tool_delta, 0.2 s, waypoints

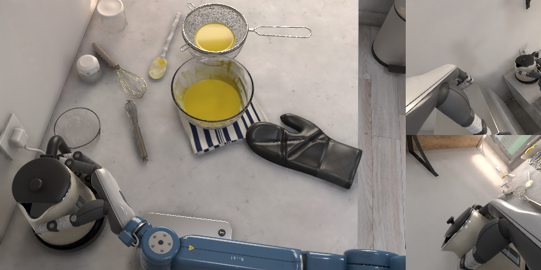R -331 897 354, -100 9 1, 0 -9 100, 129, tips 22 -10 176, 29 144 178, 6 135 178, -18 137 173, -39 136 151. L -190 546 -25, 0 100 0, 99 0 -17, 136, tips 21 15 175, 30 -148 177, 6 -149 178, -18 -150 173, -40 -147 146. Camera 1052, 0 87 49, 100 0 0

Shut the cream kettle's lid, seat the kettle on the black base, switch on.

R507498496501503501484t500535504i500487503m500493500r500498500l500500500 L499500501500500500500
